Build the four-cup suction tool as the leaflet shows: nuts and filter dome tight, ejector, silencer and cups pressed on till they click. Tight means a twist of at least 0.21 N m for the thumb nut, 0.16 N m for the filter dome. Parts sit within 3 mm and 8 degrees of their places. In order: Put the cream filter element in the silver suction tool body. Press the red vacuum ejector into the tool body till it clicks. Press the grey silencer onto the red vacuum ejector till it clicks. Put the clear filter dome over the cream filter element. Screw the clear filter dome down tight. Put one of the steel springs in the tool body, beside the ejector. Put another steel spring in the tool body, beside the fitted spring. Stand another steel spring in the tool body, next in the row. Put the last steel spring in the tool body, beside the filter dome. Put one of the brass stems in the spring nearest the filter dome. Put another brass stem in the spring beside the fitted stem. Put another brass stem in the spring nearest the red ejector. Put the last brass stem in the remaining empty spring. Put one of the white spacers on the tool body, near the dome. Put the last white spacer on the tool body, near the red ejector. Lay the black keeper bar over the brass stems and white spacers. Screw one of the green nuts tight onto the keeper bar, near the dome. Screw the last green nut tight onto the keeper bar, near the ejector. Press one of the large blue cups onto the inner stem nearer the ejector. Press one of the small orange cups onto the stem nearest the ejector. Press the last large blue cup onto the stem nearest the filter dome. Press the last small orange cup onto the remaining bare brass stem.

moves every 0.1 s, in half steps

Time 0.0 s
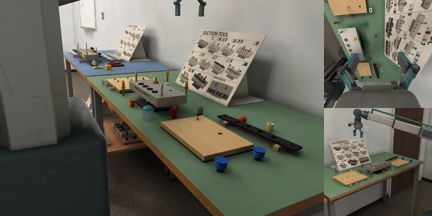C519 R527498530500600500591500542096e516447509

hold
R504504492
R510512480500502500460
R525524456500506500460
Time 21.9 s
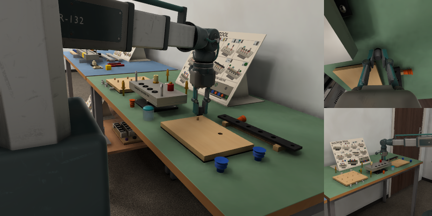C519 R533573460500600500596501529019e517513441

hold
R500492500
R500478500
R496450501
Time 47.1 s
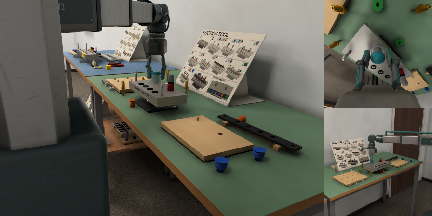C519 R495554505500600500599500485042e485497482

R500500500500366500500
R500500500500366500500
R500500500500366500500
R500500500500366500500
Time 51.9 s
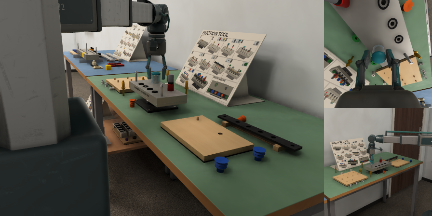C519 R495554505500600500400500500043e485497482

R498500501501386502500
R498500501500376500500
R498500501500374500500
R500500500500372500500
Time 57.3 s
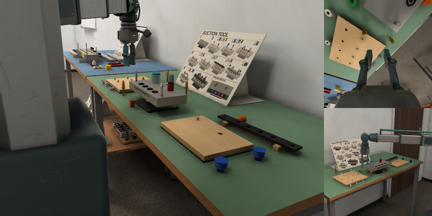C519 R463546531500600500459500409031e458490507

R405544579501420502500
R405548579500420500500
R408554576500422500500
R411556573500426500500
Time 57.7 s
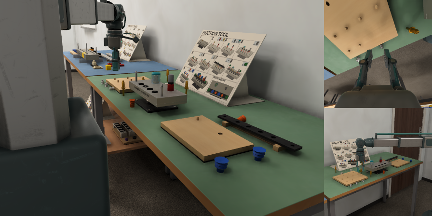C519 R447554545500600499507499400031e444497520

R422560563501436502500
R437558551501448502500
R460550533501464502500
R479538518502478499500
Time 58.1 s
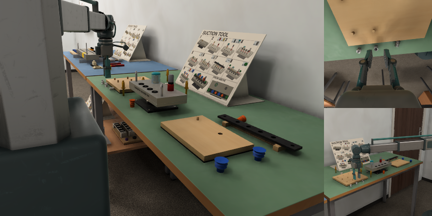C519 R436563554500600499538500407031e434506530

R492522507502488499500
hold
hold
hold
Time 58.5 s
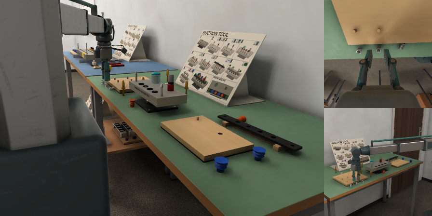C519 R434567555500600500545500411031e433509530

R501506497
R501514496
R501526496
R499534498
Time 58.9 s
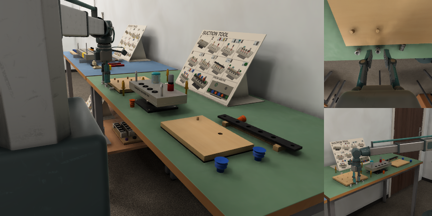C519 R434570555500600500545500411031e433511530

R500532500
R500522500
R500510500
hold
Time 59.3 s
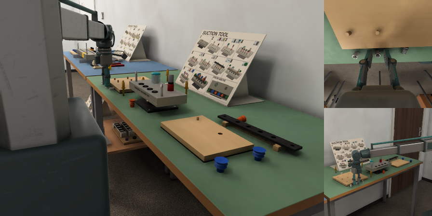C519 R434574555500600500545500411031e433514530

hold
R500502500498500501478
hold
hold
hold
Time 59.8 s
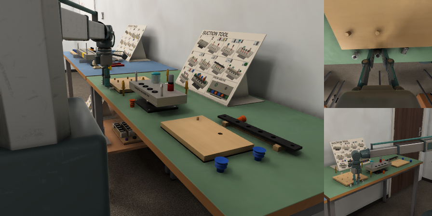C519 R434574555500600499545500411015e433515530

hold
hold
R500492500
R501478497502500499495
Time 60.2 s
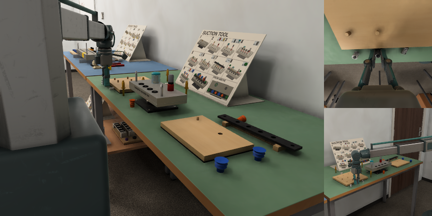C519 R434574555500600499545500411013e433515530

R513460483
R530442458
R547432433
R560434416
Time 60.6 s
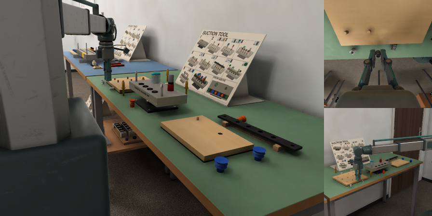C519 R438565549500600500545500411013e437507524

R567438407
R570444402498500501500
R571450399
R571452399
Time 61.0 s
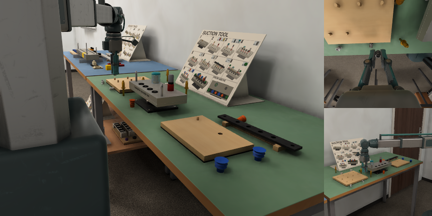C519 R450554532500600500545500411013e447498507

R573456399
R573460399
R574462396
R576466394
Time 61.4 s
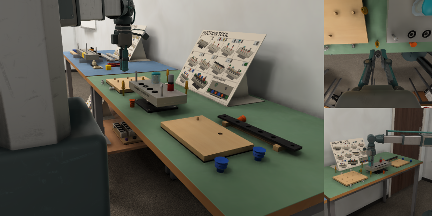C519 R463547514500600500545500411013e458491490

R576470394
R576474394
R576482394
R577488393
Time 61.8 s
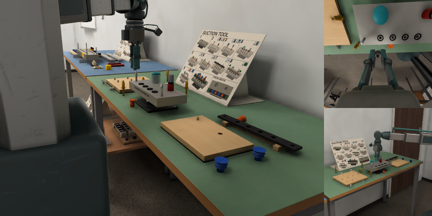C519 R476542495499600500545500411013e469487471

R577498393
R576510394
R569530405
R556550422
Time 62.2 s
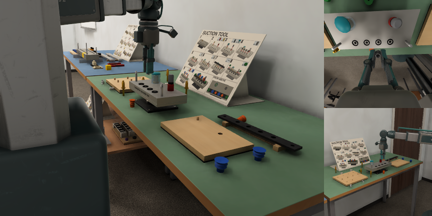C519 R490544477499600500545500411013e480488454

R537558449
R520552472
R507534489
R503518497
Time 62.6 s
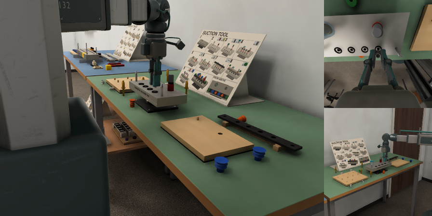C519 R495553470500600500545500411013e483496448

hold
hold
hold
R498502501
R497506499503500501500
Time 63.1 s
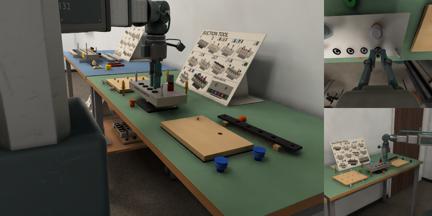C519 R495553470500600500545500411013e484497448

R497514499
R499518498
R500516500
R500512500
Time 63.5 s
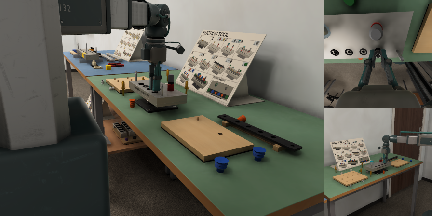C519 R495556470499600501545501411013e484499447

hold
hold
R500500500
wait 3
R500500500500500500510
R500500500500500500509
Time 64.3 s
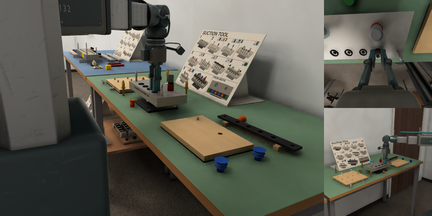C519 R495556470499600501545501411013e483499447

hold
hold
hold
R500490500
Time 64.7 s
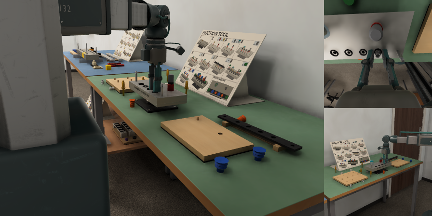C519 R495556470499600501545501411023e483499447

R500476500
R498454505
R493438511500500500508
R478436533
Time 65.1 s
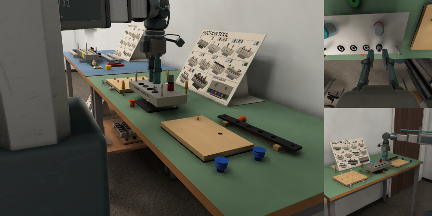C519 R494548471499600501545501411023e483493448

R459446559
R441464586
R431482600
R428494605
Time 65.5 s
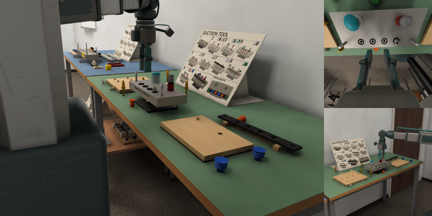C519 R485542483500600501545501411031e476487460

R427502608500500500500
R427506608
R425510608
R426514606
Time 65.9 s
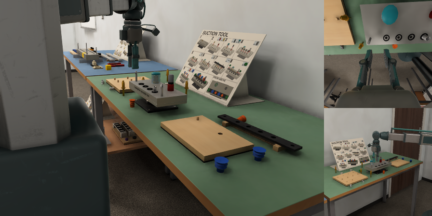C519 R471543504500600500545500411031e466488478

R426518606
R428520605
R426522606500500500500
R428524605
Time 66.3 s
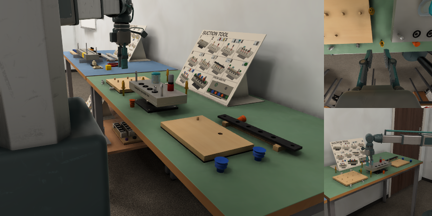C519 R458547523500600500545500411031e455490496

R428526603
R428528603
R428530603
R428532603
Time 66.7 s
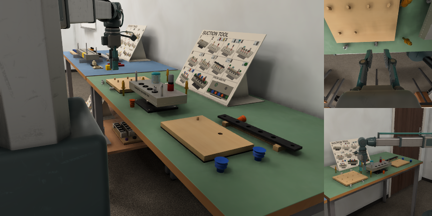C519 R445552541500600500545500411031e444495514

R428536603
R431540602
R431544600
R438548591
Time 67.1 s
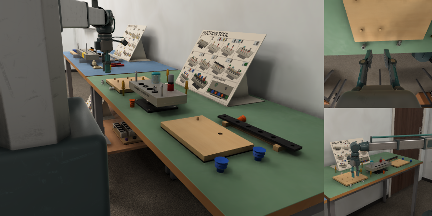C519 R433559559500600500545500411031e433501532

R444548578
R463544553
R479538531
R489524512
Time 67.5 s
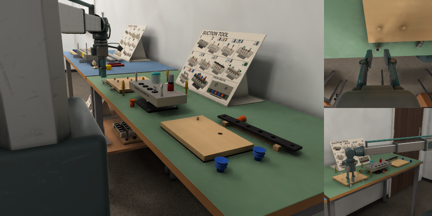C519 R427566568500600500545500411031e427508543

hold
hold
hold
R502506499
R504514499
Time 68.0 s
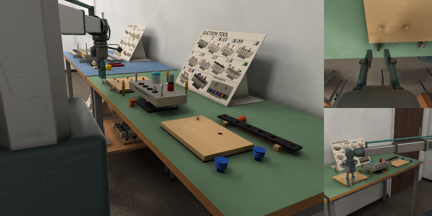C519 R426568568500600500545500411031e426509543

R504526499
R504532499
R501530497
R500522500
